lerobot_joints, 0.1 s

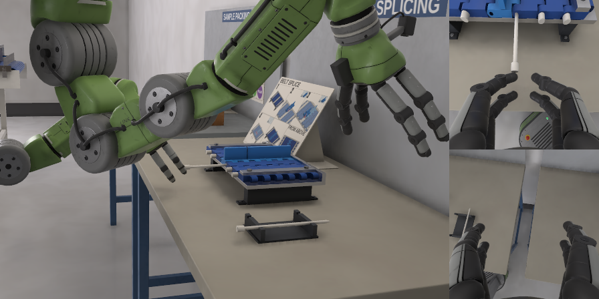R joints 90 30 76 32 134 165 153, 185 -730 301, 43 -25 -87, -50 -86 0, 126, tips 18 -74 147, 18 74 147, -18 74 147, -18 -74 147. L joints -35 -10 49 88 146 113 -132, 494 -108 60, 43 -37 -82, -65 -76 0, 21, tips 19 19 146, 18 -19 146, -18 -19 147, -18 19 146. Torso joints 677. Base. Camera -545 -909 427, 83 52 -22, 54 -84 4
{"right_j1.pos": 90.5, "right_j2.pos": 29.9, "right_j3.pos": 75.8, "right_j4.pos": 32.2, "right_j5.pos": 134.2, "right_j6.pos": 165.1, "right_j7.pos": 153.2, "right_grip.pos": 100, "right_thumb_x.pos": 18.5, "right_thumb_y.pos": -73.9, "right_thumb_z.pos": 146.7, "right_index_x.pos": 18.4, "right_index_y.pos": 73.7, "right_index_z.pos": 146.7, "right_middle_x.pos": -18.4, "right_middle_y.pos": 73.7, "right_middle_z.pos": 146.7, "right_ring_x.pos": -18.4, "right_ring_y.pos": -73.7, "right_ring_z.pos": 146.7, "left_j1.pos": -34.7, "left_j2.pos": -9.9, "left_j3.pos": 49.4, "left_j4.pos": 87.7, "left_j5.pos": 146.3, "left_j6.pos": 113.0, "left_j7.pos": -131.9, "left_grip.pos": 17, "left_thumb_x.pos": 18.5, "left_thumb_y.pos": 18.8, "left_thumb_z.pos": 146.1, "left_index_x.pos": 18.4, "left_index_y.pos": -18.7, "left_index_z.pos": 146.2, "left_middle_x.pos": -18.4, "left_middle_y.pos": -18.8, "left_middle_z.pos": 146.5, "left_ring_x.pos": -18.4, "left_ring_y.pos": 18.6, "left_ring_z.pos": 146.5, "t1.pos": 677.2, "forward.pos": 0.0, "left.pos": 0.0, "turn_left.pos": 0.0}

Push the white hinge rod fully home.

{"right_j1.pos": 90.5, "right_j2.pos": 29.9, "right_j3.pos": 75.8, "right_j4.pos": 32.2, "right_j5.pos": 134.2, "right_j6.pos": 165.2, "right_j7.pos": 153.1, "right_grip.pos": 100, "right_thumb_x.pos": 18.5, "right_thumb_y.pos": -73.8, "right_thumb_z.pos": 146.7, "right_index_x.pos": 18.4, "right_index_y.pos": 73.6, "right_index_z.pos": 146.7, "right_middle_x.pos": -18.4, "right_middle_y.pos": 73.6, "right_middle_z.pos": 146.7, "right_ring_x.pos": -18.4, "right_ring_y.pos": -73.6, "right_ring_z.pos": 146.7, "left_j1.pos": -35.2, "left_j2.pos": -3.2, "left_j3.pos": 47.1, "left_j4.pos": 81.7, "left_j5.pos": 147.3, "left_j6.pos": 110.6, "left_j7.pos": -130.3, "left_grip.pos": 17, "left_thumb_x.pos": 18.5, "left_thumb_y.pos": 18.9, "left_thumb_z.pos": 146.1, "left_index_x.pos": 18.4, "left_index_y.pos": -18.9, "left_index_z.pos": 146.2, "left_middle_x.pos": -18.4, "left_middle_y.pos": -18.7, "left_middle_z.pos": 146.3, "left_ring_x.pos": -18.4, "left_ring_y.pos": 18.7, "left_ring_z.pos": 146.7, "t1.pos": 677.2, "forward.pos": -0.2, "left.pos": -0.1, "turn_left.pos": 0.0}
